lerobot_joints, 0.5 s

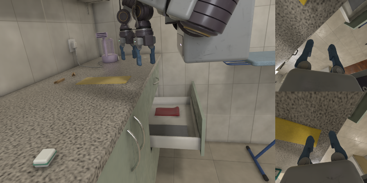R joints 163 -14 -13 132 -20 -33 62, 304 -233 996, 0 -1 -100, -87 -49 1, 40. L joints 115 -13 97 108 84 -23 -27, 203 -66 996, 0 0 -100, -87 -49 0, 40. Torso joints 471. Base. Camera 122 623 1115, 17 -93 -33, -99 -15 -9
{"right_j1.pos": 163.5, "right_j2.pos": -14.0, "right_j3.pos": -13.4, "right_j4.pos": 132.2, "right_j5.pos": -19.6, "right_j6.pos": -32.8, "right_j7.pos": 62.1, "right_grip.pos": 56, "left_j1.pos": 114.5, "left_j2.pos": -13.4, "left_j3.pos": 97.1, "left_j4.pos": 107.5, "left_j5.pos": 83.6, "left_j6.pos": -22.9, "left_j7.pos": -27.3, "left_grip.pos": 56, "t1.pos": 470.8, "forward.pos": 0.0, "left.pos": 0.0, "turn_left.pos": 0.0}

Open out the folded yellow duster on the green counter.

{"right_j1.pos": 163.5, "right_j2.pos": -14.0, "right_j3.pos": -13.5, "right_j4.pos": 132.1, "right_j5.pos": -19.6, "right_j6.pos": -32.8, "right_j7.pos": 61.9, "right_grip.pos": 56, "left_j1.pos": 114.6, "left_j2.pos": -13.5, "left_j3.pos": 97.0, "left_j4.pos": 107.3, "left_j5.pos": 83.6, "left_j6.pos": -22.9, "left_j7.pos": -27.4, "left_grip.pos": 56, "t1.pos": 470.8, "forward.pos": 3.8, "left.pos": -77.0, "turn_left.pos": 12.0}
